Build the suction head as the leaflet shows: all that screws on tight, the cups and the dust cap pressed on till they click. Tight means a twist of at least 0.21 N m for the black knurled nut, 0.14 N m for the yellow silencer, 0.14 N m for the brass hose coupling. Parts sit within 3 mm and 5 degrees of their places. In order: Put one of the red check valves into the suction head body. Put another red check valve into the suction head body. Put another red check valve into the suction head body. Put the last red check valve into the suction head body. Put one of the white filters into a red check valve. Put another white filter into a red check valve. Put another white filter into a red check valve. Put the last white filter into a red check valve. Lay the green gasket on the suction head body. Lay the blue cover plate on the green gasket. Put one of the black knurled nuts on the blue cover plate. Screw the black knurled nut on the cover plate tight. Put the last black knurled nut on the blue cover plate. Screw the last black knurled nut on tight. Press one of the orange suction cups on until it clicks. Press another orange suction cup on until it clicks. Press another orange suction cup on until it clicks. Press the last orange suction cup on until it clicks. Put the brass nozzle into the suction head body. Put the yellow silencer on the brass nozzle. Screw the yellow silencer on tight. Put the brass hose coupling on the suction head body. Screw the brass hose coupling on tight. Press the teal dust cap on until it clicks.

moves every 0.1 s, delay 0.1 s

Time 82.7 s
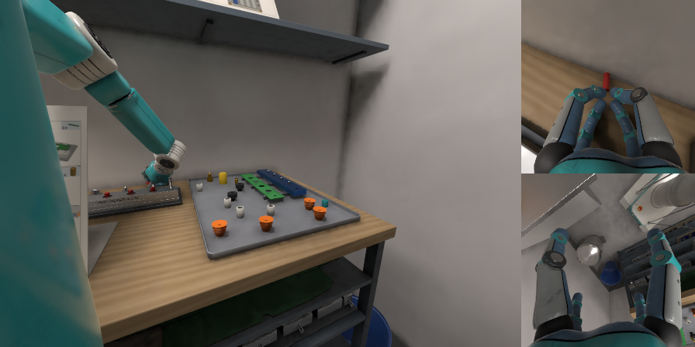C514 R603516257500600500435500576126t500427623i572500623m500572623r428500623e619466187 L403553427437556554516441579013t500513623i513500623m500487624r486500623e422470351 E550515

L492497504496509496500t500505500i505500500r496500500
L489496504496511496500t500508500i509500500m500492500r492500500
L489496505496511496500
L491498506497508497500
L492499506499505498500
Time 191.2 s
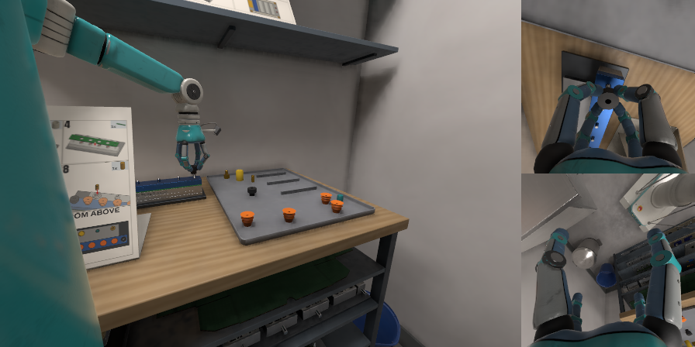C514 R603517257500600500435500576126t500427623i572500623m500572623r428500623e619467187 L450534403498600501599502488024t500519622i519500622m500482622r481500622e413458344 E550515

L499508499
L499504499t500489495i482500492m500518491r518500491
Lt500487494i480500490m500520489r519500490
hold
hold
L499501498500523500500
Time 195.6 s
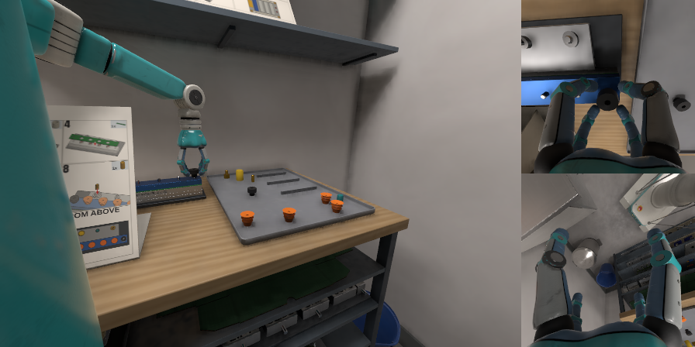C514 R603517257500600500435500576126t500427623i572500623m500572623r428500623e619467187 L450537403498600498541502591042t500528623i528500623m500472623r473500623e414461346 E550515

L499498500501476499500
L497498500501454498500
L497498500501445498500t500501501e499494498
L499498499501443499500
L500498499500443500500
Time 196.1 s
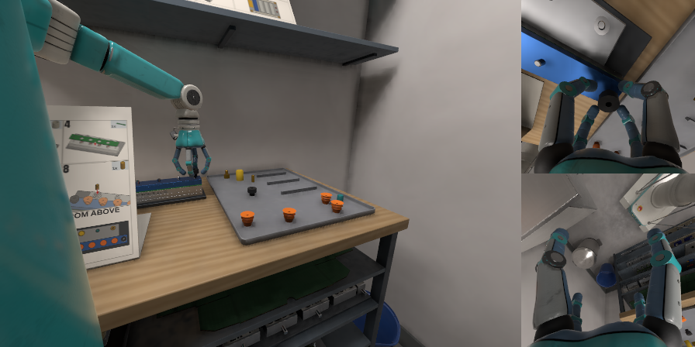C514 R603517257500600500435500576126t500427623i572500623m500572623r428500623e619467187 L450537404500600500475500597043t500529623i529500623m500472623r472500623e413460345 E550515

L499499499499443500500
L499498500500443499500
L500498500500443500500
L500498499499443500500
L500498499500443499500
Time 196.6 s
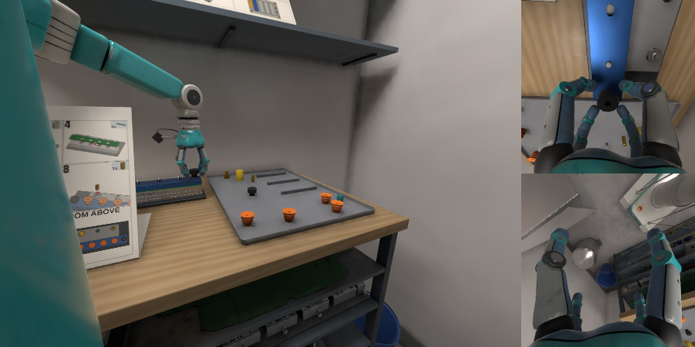C514 R603517257500600500435500576126t500427623i572500623m500572623r428500623e619467187 L450537404500600500403500524044t500529624i529500623m500472623r472500623e414460345 E550515

L499498500500443499500
L499498499500443500500
L499499499499442500500
L499499500499442499500
L500498500500443499500
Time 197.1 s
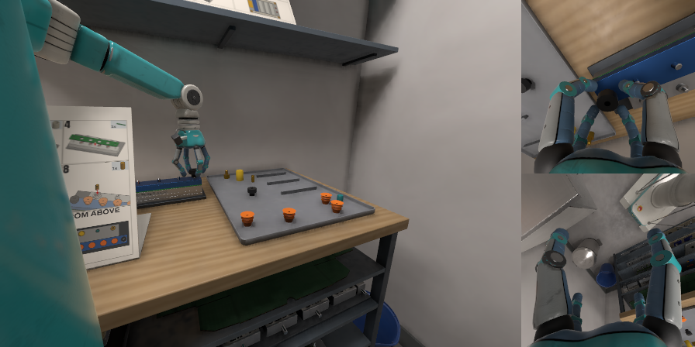C514 R603517257500600500435500576126t500427623i572500623m500572623r428500623e619467187 L450537403500600500434500425044t500529624i529500623m500472623r472500623e413460345 E550515

L500498499500443500500e502496500
L499498499500443500500
L500498500500443499500
L499499500500443499500
L499498500500443500500
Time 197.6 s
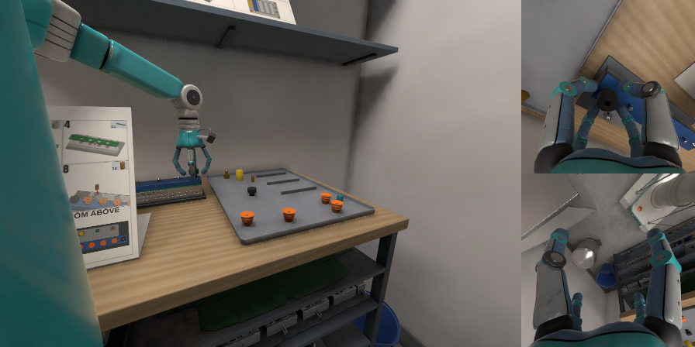C514 R603517257500600500435500576126t500427623i572500623m500572623r428500623e619467187 L450537403500600500536500407044t500529624i529500623m500472623r472500623e414459345 E550515

L499498499500443500500
L500498499500446500500t500495500i497500501m500505500r504500500
L499498499500467500500t500487500i489500501m500512500r512500500
L499498500500488499500i488500500
Lt500496498i494500498m500506498r506500498
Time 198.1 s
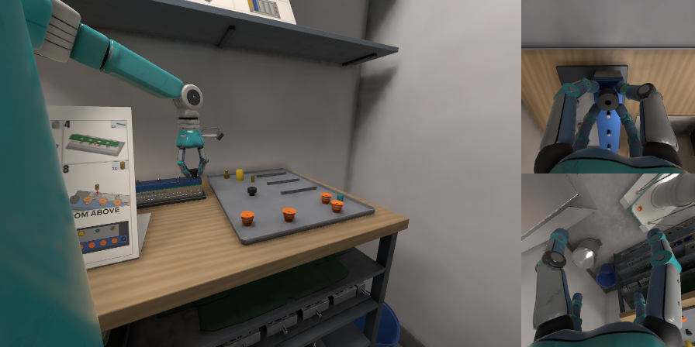C514 R603517257500600500435500576126t500427623i572500623m500572623r428500623e619467187 L450537403500600500593500464030t500521624i524500624m500478624r478500624e414459345 E550515

Lt500493496i491500495m500510495r509500495
Lt500488493i484500491m500517491r516500491
L500498499500505500500t500485492i482500490m500519490r518500490
L500497499500525501500t500486493i483500491
L499497500500545501500
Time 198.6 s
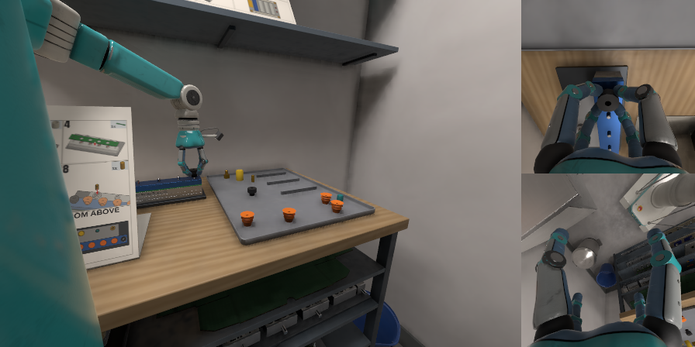C514 R603517257500600500435500576126t500427623i572500623m500572623r428500623e619467187 L450538403500600500590500457024t500519622i519500622m500482622r482500622e414459345 E550515

L499497499500555500500
L499497499500557500500
L499497499500557500500e501497500
L499497499501558500500
L499497499501558500500
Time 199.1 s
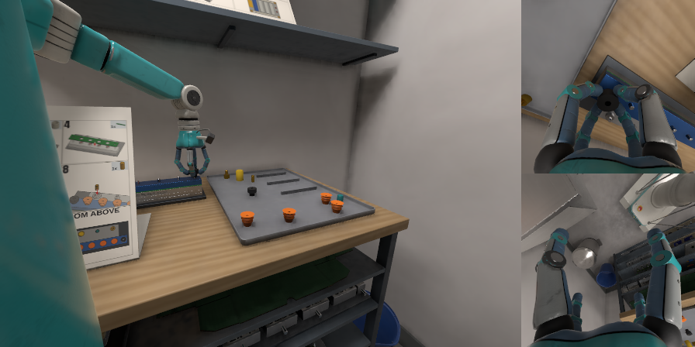C514 R603517257500600500435500576126t500427623i572500623m500572623r428500623e619467186 L450538403500600500509500400024t500519622i519500622m500482622r482500622e414460345 E550515

L499497499500557500500
L499497499500557501500
L499497499500557501500
L499497499500557500500
L499497499500557500500
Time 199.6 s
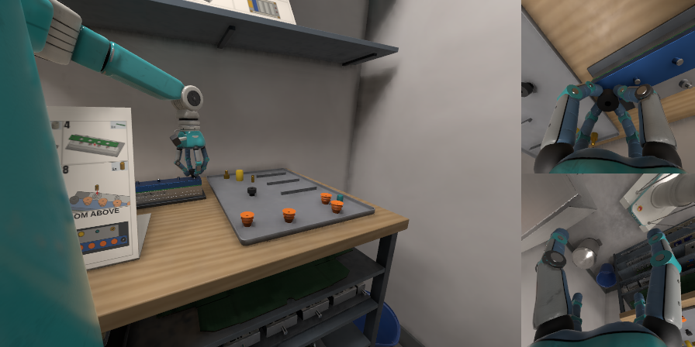C514 R603517257500600500435500576126t500427623i572500623m500572623r428500623e619467186 L450538404500600499416500446024t500519622i519500622m500482622r482500622e414460345 E550515

L499497499501557500500
L499497499501558500500
L498497499501558501500
L498497499501557501500e501497500
L498497499500557500500
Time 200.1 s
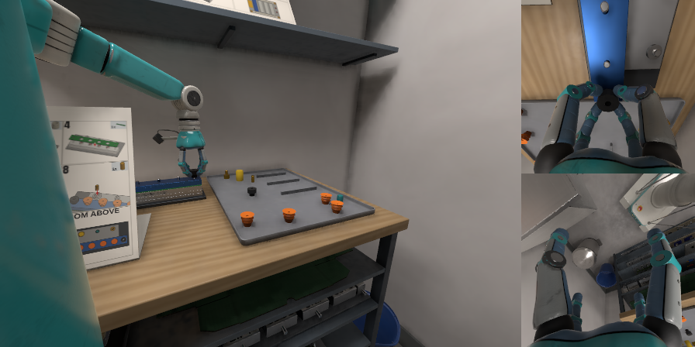C514 R603517257500600500435500576126t500427623i572500623m500572623r428500623e619467186 L450538403500600500413500549024t500519622i519500622m500482622r482500622e413461345 E550515

L498497499500557500500i484501492r517501491
L498497499501557500500
L498497499501557501500
L498497500501557501500i484501492r517501491
L498497500500554500500i484501492m500518490r517501491
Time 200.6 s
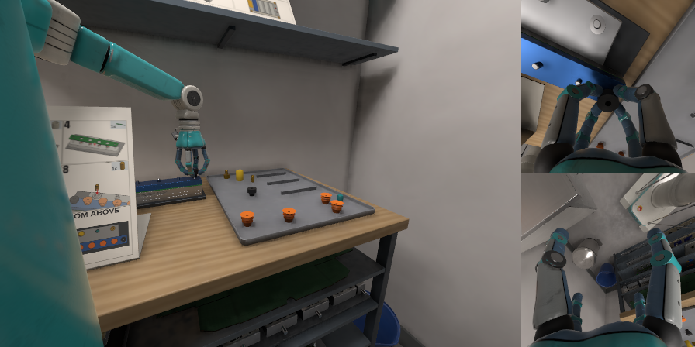C514 R603517257500600500435500576126t500427623i572500623m500572623r428500623e619467186 L450538403500600500502500600024t500519622i519500622m500482622r482500622e413460345 E550515

L498497500500534500500i484501493r517501492
Li484501492r517501491
L499497500501502500500i484501492r517501491
Li484502492r517502491
Lt500490496i488501495m500514493r513501494
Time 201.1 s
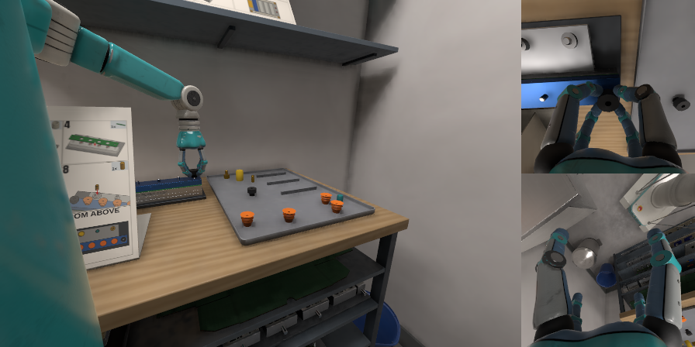C514 R603517257500600500435500576126t500427623i572500623m500572623r428500623e619467187 L450538403500600500542500591024t500519622i519500622m500482622r481500622e413461345 E550515

Lt500497498i496500498m500505498r505500498
Lt500501500i501500500m500499500r499500500
Lt500502500i502500500m500498500r498500500
Lt500503500i503500500m500497500r497500500
Lt500504500i504500500m500496500r497500500
L499498499t500506500i506500500m500493500r494500500
Lt500505500
Li504500501r495500501
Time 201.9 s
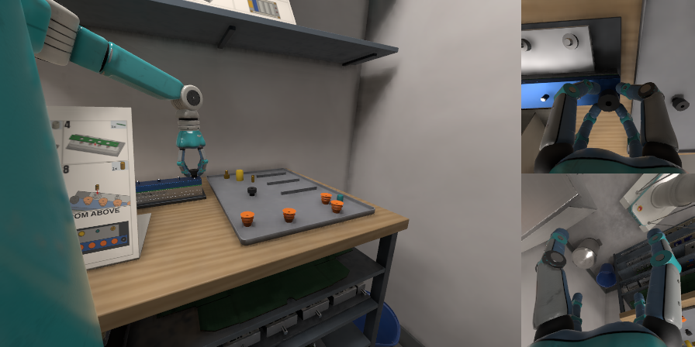C514 R603517257500600500435500576126t500427623i572500623m500572623r428500623e619467187 L450538404500600500542500591035t500525623i524500622m500476623r476500622e413461345 E550515

hold
L500498499500496500500
L500498499500476500500i501500500
L500498500500454500500
L499499500499445499500
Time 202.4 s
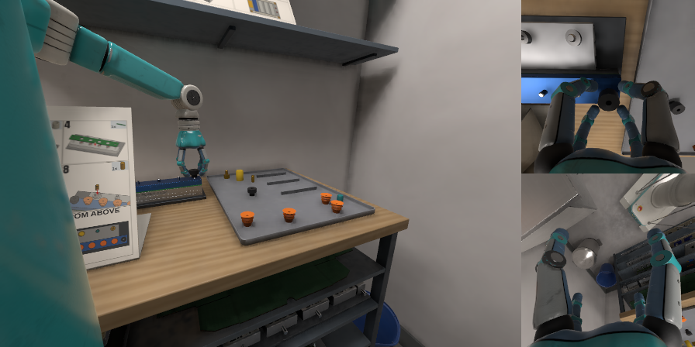C514 R603517257500600500435500576126t500427623i572500623m500572623r428500623e619467187 L450537403500600500527500596043t500528623i528500623m500472623r472500623e413461345 E550515

L499499500500443499500t500501500
L500498499500443500500e502496500
L500498499500442500500
L500497500500442499500
L499499500499443499500
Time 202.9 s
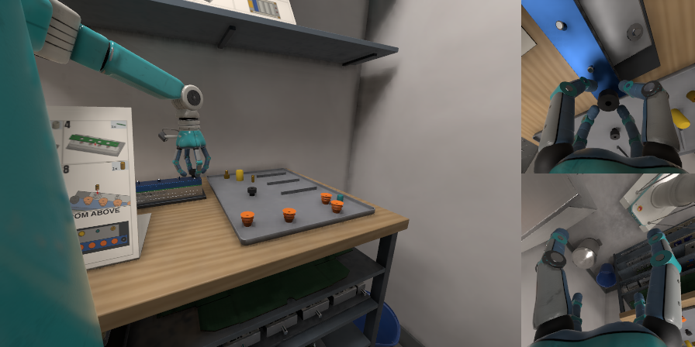C514 R603517257500600500435500576126t500427623i572500623m500572623r428500623e619467187 L450537403500600500428499570043t500529623i528500623m500472623r472500623e414460345 E550515

L499498500499443499500
L500498499500443500500
L499498499500443500500
L499499499500443500500
L499498500500443499500
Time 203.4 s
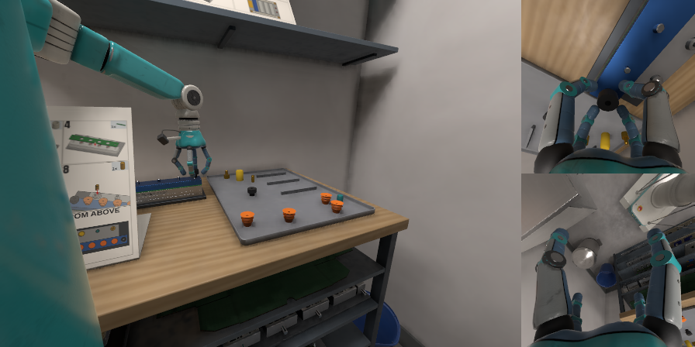C514 R603517257500600500435500576126t500427623i572500623m500572623r428500623e619467187 L450538403500600500405500470043t500529623i528500623m500472623r472500623e413460345 E550515

L500498499500443499500
L500498499499442500500
L500498499499443500500e502497500
L499498500500443499500
L499498500500443499500
